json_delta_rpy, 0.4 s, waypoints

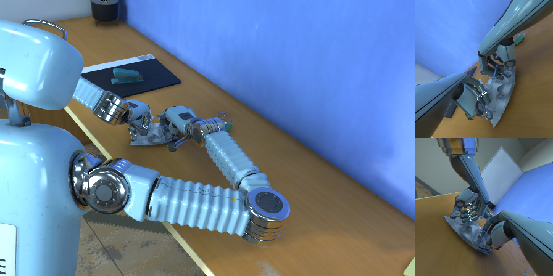R 547 -228 20, 22 15 -96, 79 56 27, 0, tips 16 83 124, 24 100 126, 6 99 126, -11 97 123, -28 100 106. L 537 -134 18, 6 13 -99, -98 18 -3, 19, tips 16 -62 127, 25 -97 127, 7 -98 127, -12 -98 123, -27 -101 107. Camera -467 -413 750, 81 5 -58, 13 -99 9

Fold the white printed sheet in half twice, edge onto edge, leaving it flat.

{"right": {"position": {"x": -0.5, "y": 0.4, "z": -7.4}, "rotation": {"roll": 0.0, "pitch": 0.3, "yaw": 0.1}, "thumb": {"thumb_x": 0.6, "thumb_y": 2.1, "thumb_z": -1.2}, "index": {"index_x": 0.4, "index_y": -0.5, "index_z": -0.3}, "middle": {"middle_x": 0.0, "middle_y": -0.8, "middle_z": -0.4}, "ring": {"ring_x": 0.0, "ring_y": 0.2, "ring_z": -0.1}, "little": {"little_x": 0.1, "little_y": -0.1, "little_z": 0.0}}, "left": {"position": {"x": 0.5, "y": 0.5, "z": -5.0}, "rotation": {"roll": 0.1, "pitch": -0.1, "yaw": -0.1}, "grip": 0.17, "thumb": {"thumb_x": 0.2, "thumb_y": -1.0, "thumb_z": -0.1}, "index": {"index_x": 0.1, "index_y": -0.3, "index_z": 0.4}, "middle": {"middle_x": 0.0, "middle_y": 0.2, "middle_z": -0.1}, "ring": {"ring_x": 0.0, "ring_y": 0.2, "ring_z": 0.0}, "little": {"little_x": 0.2, "little_y": 0.1, "little_z": 0.0}}}
